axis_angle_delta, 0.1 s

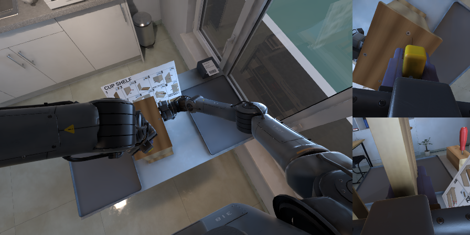R 506 10 220, 4 100 1, 100 -4 0, 20. L 332 42 435, -1 1 -100, -31 95 1, 26. Base. Camera 209 -21 963, 30 -13 -94, -40 -92 0

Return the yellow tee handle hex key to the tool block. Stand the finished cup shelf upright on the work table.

right position: 0.0 0.0 0.0; rotation: 0.04 0.02 1.00 0.3; gripper: 0.0
left position: 0.2 1.4 0.5; rotation: 0.00 0.00 1.00 8.3; gripper: 0.0
base: 0.0 0.0 0.0
